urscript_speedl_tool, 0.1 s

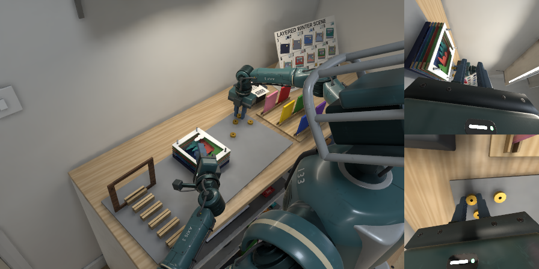R 191 869 1045, 0 100 0, 82 0 -58, 23. L 13 712 672, -16 8 98, 18 -98 11, 23. Base. Camera 1694, 2 69 72, 100 -3 0

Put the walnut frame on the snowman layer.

speedl(in_tool([0.000, 0.000, 0.000, 0.00, 0.00, 0.00]), a=5) # right
rq_move(255) # right
speedl(in_tool([0.152, -0.017, -0.065, 0.04, -0.32, 0.45]), a=5) # left
rq_move(201) # left
set_base([0.000, 0.000, 0.00])
